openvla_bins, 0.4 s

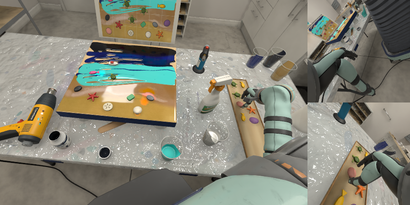R 430 -4 714, -5 56 83, 25 -80 55, 26, tips 13 13 105, 13 66 105, 5 37 62. L -587 345 347, 1 60 80, -66 61 -45, 81, tips 13 16 100, 18 -95 101, 3 -95 102. Base. Head -25 50. Camera 610, 5 -56 -83

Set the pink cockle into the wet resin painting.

128 129 131 128 120 116 82 128 128 128 128 128 128 128 128 128 128 128 128 128 128 128 255 128 128 128 128 128 128 128 128 128 128 128 128 128 128
